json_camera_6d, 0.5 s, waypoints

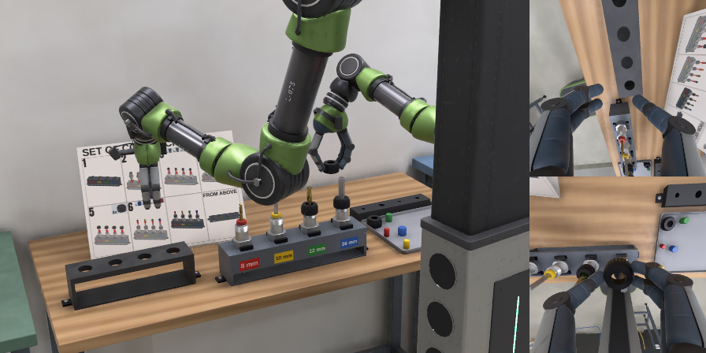R 165 -32 1906, 3 93 35, 90 -18 40, 34, tips 0 -26 145, 12 26 146, -12 24 146. L -256 47 1724, 4 94 34, -14 -33 93, 41, tips 0 29 145, 12 -28 147, -12 -29 147. Base. Camera 1690, -3 -94 -35
{"right": {"position": [0.165, -0.032, 1.906], "rotation": [-0.438, -0.304, 0.846, 0.898, -0.184, 0.399], "gripper": 0.034, "thumb": [0.000, -0.026, 0.145], "index": [0.012, 0.026, 0.146], "middle": [-0.012, 0.024, 0.146]}, "left": {"position": [-0.256, 0.047, 1.724], "rotation": [-0.989, 0.083, -0.119, -0.140, -0.334, 0.932], "gripper": 0.041, "thumb": [0.000, 0.029, 0.145], "index": [0.012, -0.028, 0.147], "middle": [-0.012, -0.029, 0.147]}, "base": [0.000, 0.000, 0.000]}

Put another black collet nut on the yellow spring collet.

{"right": {"position": [0.027, 0.001, 1.816], "rotation": [-0.842, -0.166, 0.513, 0.538, -0.311, 0.783], "gripper": 0.019, "thumb": [0.000, -0.016, 0.143], "index": [0.012, 0.018, 0.145], "middle": [-0.012, 0.017, 0.144]}, "left": {"position": [-0.256, 0.048, 1.724], "rotation": [-0.989, 0.084, -0.119, -0.140, -0.334, 0.932], "gripper": 0.041, "thumb": [0.000, 0.029, 0.145], "index": [0.012, -0.029, 0.147], "middle": [-0.012, -0.030, 0.146]}, "base": [0.000, 0.000, 0.000]}
